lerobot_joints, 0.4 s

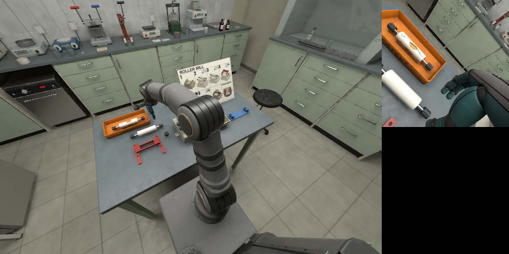R joints 4 19 13 92 -13 41 15, 553 58 149, -14 -1 -99, 99 -2 -14, 47, tips 13 9 104, 18 69 106, 3 69 105. Torso joints 514. Base. Head -29 50. Camera 7 121 642, 56 -32 -76, -49 -87 0
{"j1.pos": 3.9, "j2.pos": 19.3, "j3.pos": 12.6, "j4.pos": 92.5, "j5.pos": -12.6, "j6.pos": 40.8, "j7.pos": 15.2, "grip.pos": 59, "thumb_x.pos": 12.9, "thumb_y.pos": 9.2, "thumb_z.pos": 104.4, "index_x.pos": 17.8, "index_y.pos": 69.0, "index_z.pos": 105.6, "middle_x.pos": 3.3, "middle_y.pos": 68.9, "middle_z.pos": 105.3, "t1.pos": 514.2, "forward.pos": 0.0, "left.pos": 0.0, "turn_left.pos": 0.0, "pan.pos": -29.3, "tilt.pos": 49.8}

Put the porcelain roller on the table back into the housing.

{"j1.pos": -11.3, "j2.pos": 25.9, "j3.pos": 3.5, "j4.pos": 99.2, "j5.pos": -29.2, "j6.pos": 21.5, "j7.pos": 38.8, "grip.pos": 59, "thumb_x.pos": 13.0, "thumb_y.pos": 8.9, "thumb_z.pos": 104.5, "index_x.pos": 17.8, "index_y.pos": 69.1, "index_z.pos": 105.6, "middle_x.pos": 3.3, "middle_y.pos": 68.6, "middle_z.pos": 105.4, "t1.pos": 514.2, "forward.pos": 0.0, "left.pos": 0.0, "turn_left.pos": 0.0, "pan.pos": -29.2, "tilt.pos": 49.7}
